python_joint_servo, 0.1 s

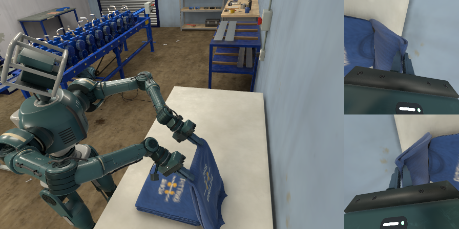R joints 103 19 -112 83 -126 57 -8, 665 -74 1102, 75 -1 -66, -66 1 -75, 8. L joints 96 29 -102 87 49 -60 -17, 667 129 1101, 76 1 -66, 66 0 76, 7. Torso joints 481. Base. Camera 797 -625 1817, -26 77 -58, 96 27 -7
right.servo_j([1.791, 0.335, -1.948, 1.446, -2.205, 1.001, -0.135])
right.gripper.move(0.008)
left.servo_j([1.673, 0.511, -1.775, 1.512, 0.847, -1.042, -0.292])
left.gripper.move(0.007)
torso.move(0.481)
base.move(0.000, 0.000, 0.000)

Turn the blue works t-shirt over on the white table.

right.servo_j([1.798, 0.346, -1.945, 1.475, -2.200, 1.014, -0.127])
right.gripper.move(0.007)
left.servo_j([1.696, 0.517, -1.800, 1.539, 0.862, -1.048, -0.274])
torso.move(0.479)
